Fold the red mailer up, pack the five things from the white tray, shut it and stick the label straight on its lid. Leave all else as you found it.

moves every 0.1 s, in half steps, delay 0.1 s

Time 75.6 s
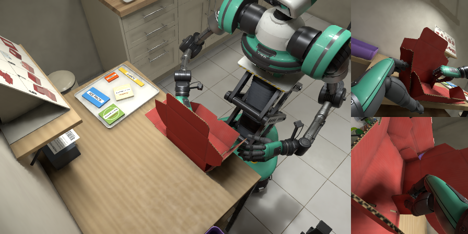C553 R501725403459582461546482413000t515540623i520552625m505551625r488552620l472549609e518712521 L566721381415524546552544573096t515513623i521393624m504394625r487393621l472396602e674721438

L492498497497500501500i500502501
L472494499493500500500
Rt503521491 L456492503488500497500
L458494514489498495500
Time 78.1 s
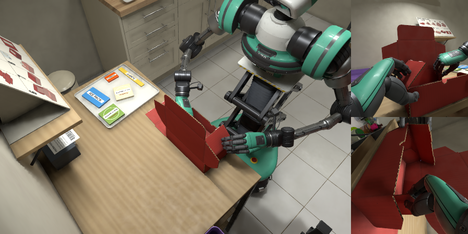C553 R501725402458582461546482413000t515540623i520552625m504551625r488551620l472549609e518712521 L548717382419553526558566549055t516485625i520416625m504414625r487416621l472414609e677717412

Lt500507499m500498500r500495500l500494499
Lt499514499i501490500m500491500r500489500l501491499
Lt499511500i501492500m500492501l501493499
Lt499508500i501493500m500493500
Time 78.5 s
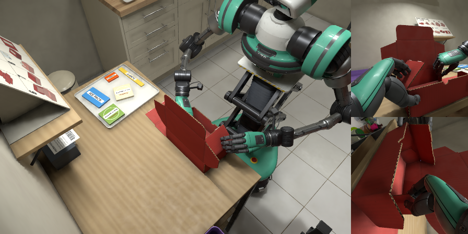C553 R501725403458582461546482413000t515540623i520552625m504551625r488552620l472549609e518712521 L548717382419553526558566548072t515496624i521409625m504409625r487410622l472410609e677717412

Lt500502500m500499500r500499500l500498499
L494502501496502491500t500499500i500499500m500502500l500497499
L488500504486508477500t500498500i500501500l500498500
L482502505479512466500i500502500
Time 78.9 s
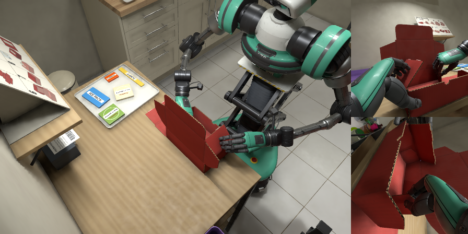C553 R501725403458582461546482413000t515540623i520552625m504551625r488552620l472549609e518712521 L547717382420555525560565547080t515500624i521404625m504406625r487407622l473407608e677717411

L481506507480516461500i500503500m501502500
L480508509482518461500
L480510509488522459500i500502500m501503500l499498499
L481512507495522464500m501503501
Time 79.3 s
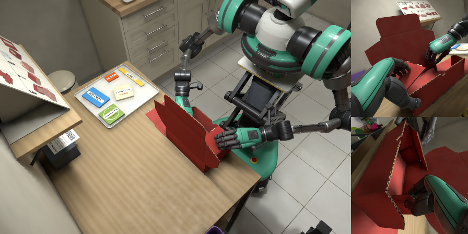C553 R501725403458582461546482413000t515539623i520552625m504551625r488552620l472549609e518712521 L545718384440577523579553530078t515499624i521407625m503406625r487407622l473408608e671716401

L486512503500520469500m501503501
L490512501503514476500t500499500
Lr500504501
L498506499503502495500m499499500
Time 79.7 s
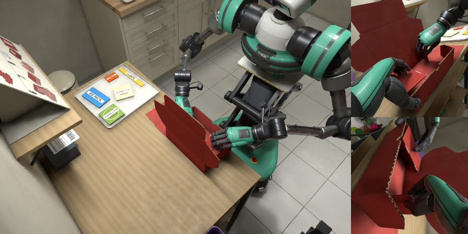C553 R501725403458582461546482413000t515539623i520552625m504551625r488552620l472549609e518712521 L543720386462588528592535517075t515499624i521408625m505409626r488405621l473410609e662713389

Lr500505501
hold
L497502501499498490500t500504500i500496500m500495499r499502501l499494498
L496498502493494474500t500510500i500491500m500490500r499498501l499491496
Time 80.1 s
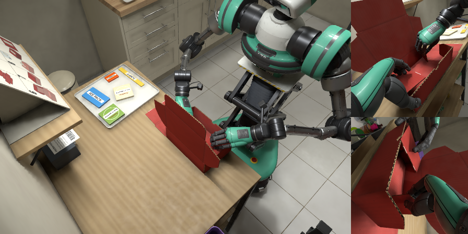C553 R501725403459582461546482413000t515540623i520552625m504551625r488552620l472549609e518712521 L543720386463589528593533516075t515499624i521408625m504409626r488404621l473410609e661713388

L496494502488490462500t500510500i500490500m500489500r499492501l500492497
L496492502486486458500t500507499r499492500l500493497
L496492500484486457500r499494500l499494497
L496492500484488457500
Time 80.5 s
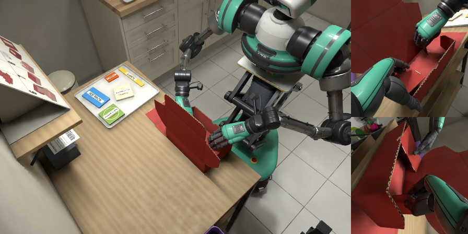C553 R501725403458582461546482413000t515540623i520552625m504551625r488552620l472549609e518712521 L543719387484597519597512521096t515509624i521397625m504397625r488396622l473401605e651711382

L497492498487490461500r498500500
L499494494488498466500
L502500489490512475500r497503501
L506504483495530490500r497504501
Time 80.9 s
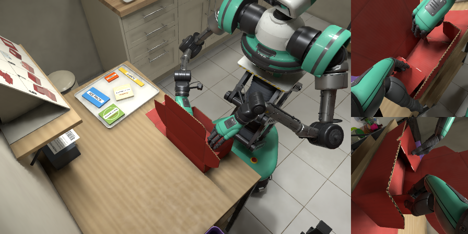C553 R501725403459582461546482413000t515540623i520552625m504551625r488552620l472549609e518712521 L543717387511599507596488526096t515510623i521397625m504396625r489392621l472398604e635706376

L506506475499542497500r497505501
L505508470502546501500
L503510469502548501500r498503501
L500512469502548501500
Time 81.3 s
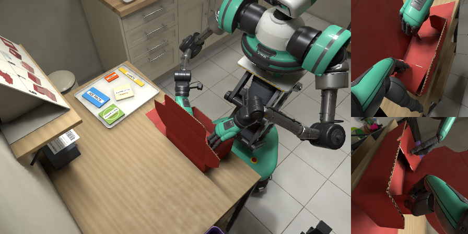C553 R501725403458582461546482413000t515539623i520552625m504551625r488552620l472549609e518712521 L544717382515599499599485499096t515510623i521397625m504396625r488396621l472398604e636703373

L498512470502546504500
L495512471504546505500
Rt504519492m500497499 L493512470504548505500
L491514469504548505500r499501500
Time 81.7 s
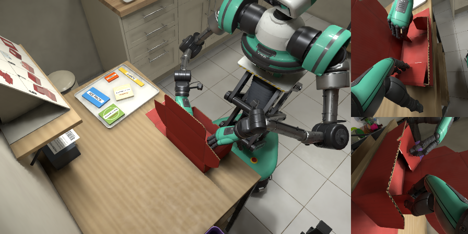C553 R501725403459582461546482413000t515539623i520552625m504551625r488552620l472549609e518712521 L544719376511599495591488460096t515510623i521397625m504396625r486397622l472398604e636700371

L489516469506546506500
L489516469506546506500
L491514473504538505500r500499500
L493510484503520502500
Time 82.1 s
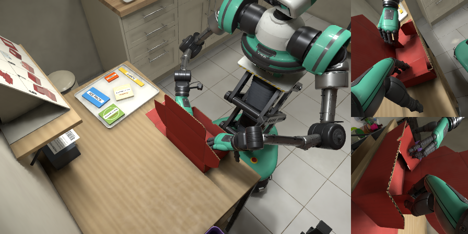C553 R501725403459582461546482413000t515539623i520552625m504551625r488552620l472549609e518712521 L542721370505600495574493433096t515510623i521397625m504395625r486397622l472398604e632698371

L497506493502506501500r501499499
L499504494500502500500i499501500m499502500
Lm499503500r501500500
Lm499503501
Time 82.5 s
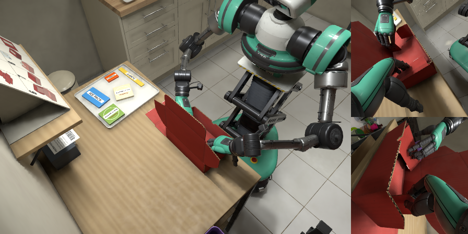C553 R501725403459582461546482413000t515539623i520552625m504551625r488552620l472549609e518712521 L541722369504600496567495426096t515510623i521396625m504395625r487396621l472398604e629697370

hold
L499504497i499500500m500503501
hold
L497506498t500493501i500499500m500501500r500503500l500503501
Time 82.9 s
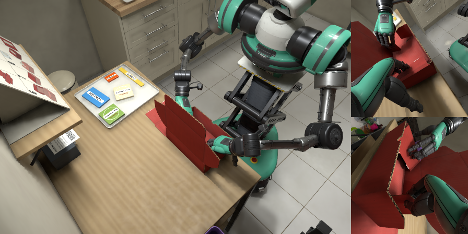C553 R501725403459582461546482413000t515539623i520552625m504551625r488552620l472549609e518712521 L541722369504600496567494426096t515510623i521397625m504396625r487396622l472398604e629697370

L492508502501500503500t500488501m501500500r500509500l500507503
L489508507t500486501i500499500r500512500l500511505
L487510509503502502500t500488500r500502500l500512503
L487510509t500489500r500496500l500513501
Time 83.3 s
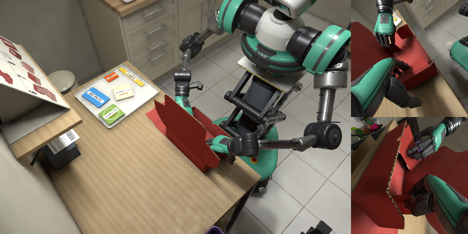C553 R501725403459582461546482413000t515539623i520552625m504551625r488552620l472549609e518712521 L540722370503600497567496426086t515497625i521396625m505396625r487404621l472409609e629698371

L486510510503502502500t500487500m499500500r500495500l500511500
L485508509t500496500i500501500m499501500r501500500l499493499
L485508509502504501500t500495499i500503501m500503500r500501500l500481496
L487506509501504503500t500496499i500504501m500504500r500501500
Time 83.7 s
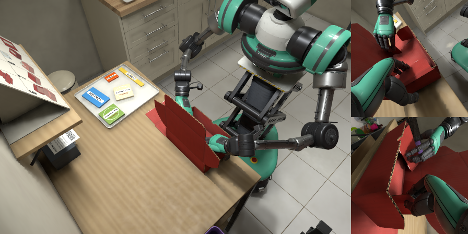C553 R501725403459582461546482413000t515539623i520552625m504551625r488552620l472549609e518712521 L536724373501600499565498424072t515486624i521400626m504397625r488401621l472409608e626699372

L490506508r500501500l500493498
L492506505502500501500t500497500i500503500m500503500l500501500
Lt500497500i500503500m500503500r500501500
Lt500497500i500503500m500503500r500501500l500501501
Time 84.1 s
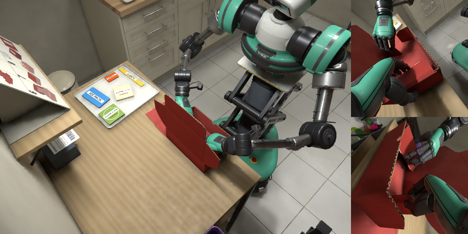C553 R501725403459582461546482413000t515539623i520552625m504551625r488552620l472549609e518712521 L535725374500600500564500423065t515482624i521402626m504401625r488402621l473406607e625699373

Lt500497500i500503500m500503500l499499500
Lt500497500i500504500r500501500
Lt500496500m500502500r500502500l500501500
L499502497m500502500
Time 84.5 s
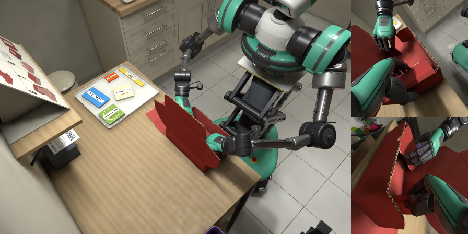C553 R501725403459582461546482413000t515539623i520552625m504551625r488552620l472549609e518712521 L535725374500600500564500423061t515480624i521404626m504404625r488403621l472406608e625700373

L499504497
L499506497t500496499i500503500m500502500r500502500
L499508497
L500508496l500501501
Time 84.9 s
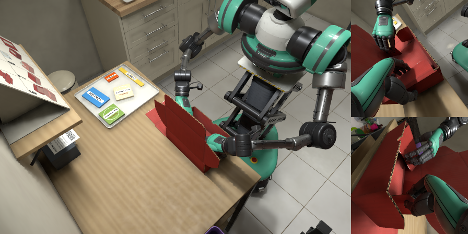C553 R501725403459582461546482413000t515539623i520552625m504551625r488552620l472549609e518712521 L535725374500600500564500423059t515479624i521405626m504405625r488405621l472407607e625700373

L500508496i500503501r500502500
Lt500497500m500502500
L499506497
L500508496i500503500r500502500
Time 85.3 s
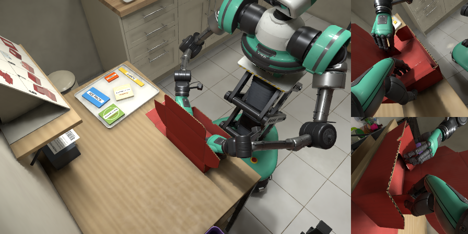C553 R501725403459582461546482413000t515539623i520552625m504551625r488552620l472549609e518712521 L535726374500600500564500423056t515478624i521406626m504406625r488407621l472408608e626700373

hold
L501504498m500501500l500501500
Lt500498500i500503500m500502500r500502500
hold
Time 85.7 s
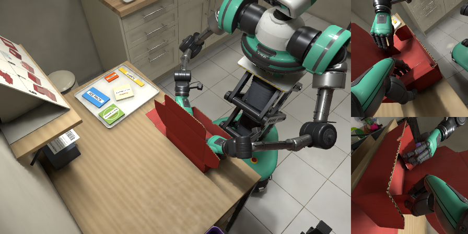C553 R501725403459582461546482413000t515539623i520552625m504551625r488552620l472549609e518712521 L536727374500600500564500423055t515476624i521407626m504407625r488409621l473409608e626700373

hold
L500504496t501497499i500504500m500502500r500501500l500501501
L501506494r500501500
L504506493
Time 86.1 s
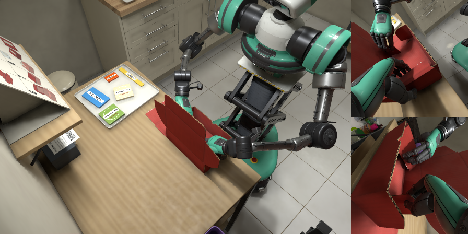C553 R501725403459582461546482413000t515539623i520552625m504551625r488552620l472549609e518712521 L536728373500600500564500423052t515475623i521408625m504407625r488410621l473409609e626700373

L504506493m500502500r500501500
L504506493t500499500l500501500
L503506492r500501500
L503504492m500502500
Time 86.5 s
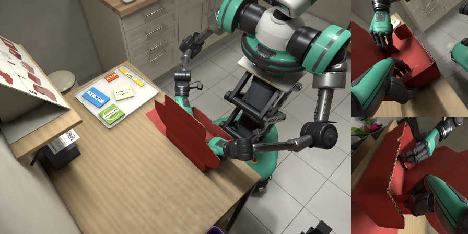C553 R501725403459582461546482413000t515539623i520552625m504551625r488552620l472549609e518712521 L537729372500600500564500423050t516473623i521409625m504408625r488411621l473411609e627700373

L504504493t500499500r500501500
L504506493
L504506493i500503500
hold
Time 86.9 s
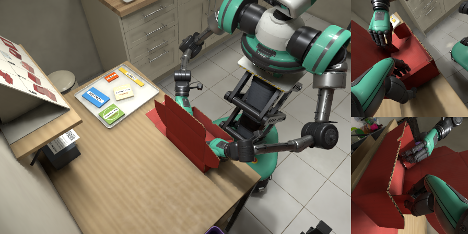C553 R501725403459582461546482413000t515539623i520552625m504551625r488552620l472549609e518712521 L537729371500600500564500424049t516472623i521409625m504408625r488411621l473411609e628701373

L500502496i500503500m500502500l500501500
hold
Lt500499500
Li500503500m500502500
hold
Li500504500
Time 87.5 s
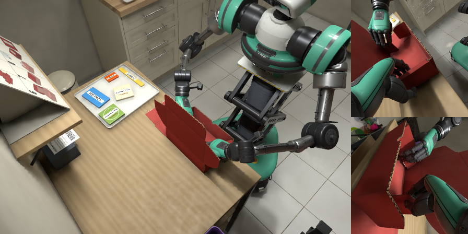C553 R501725403459582461546482413000t515539623i520552625m504551625r488552620l472549609e518712521 L538730371500600500564500423047t516471623i521410625m504409625r488411621l473412609e628701373

Lm500503500r500501500l500501500
Lt500499500
Lr500501500
Lr500501500
hold
Lr500501500
hold
Lt500490501i500500501m500499500r500511500l498506501
Lt500489500i500512500m500510500r497508502l498512502
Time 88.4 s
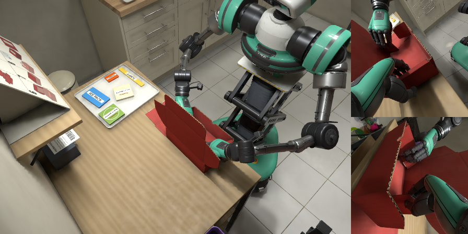C553 R501725403459582461546482413000t515539623i520552625m504551625r488552620l472549609e518712521 L538730371500600500564500423045t516471623i521410625m504410625r488412621l473413609e628701373

Lt500491500r495506502l498512502
Lt500495500i500509500r496506502l499512501
Lt501490498m500504500r496506502l500512500
Lt502486496m500504500r497506502l500512499
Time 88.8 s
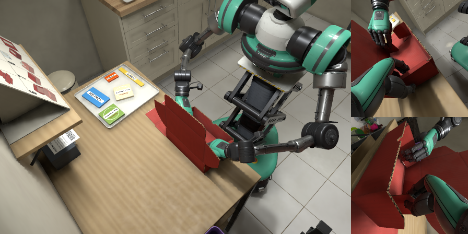C553 R501725403459582461546482413000t515539623i520552625m504551625r488552620l472549609e518712521 L538730371500600500564500423029t516463624i521419626m504418625r483420624l470427611e628700373

Lt502482494i500504500m500504500r500507501l500512499
Li500504500r502507500l501512499
Lt501484495
hold
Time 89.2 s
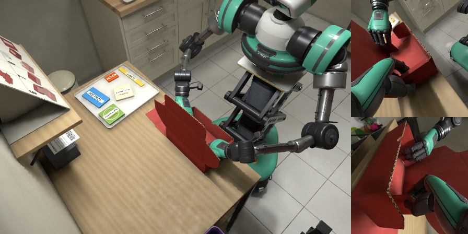C553 R501725402459582461546482413000t515539623i520552625m504551625r488552620l472549609e518712521 L538730371500600500564499423022t516460624i521423626m504423625r482425625l469431611e628700373

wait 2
L498504499
L497506501
L497508501
hold
L497510501
L497512501
L497514501
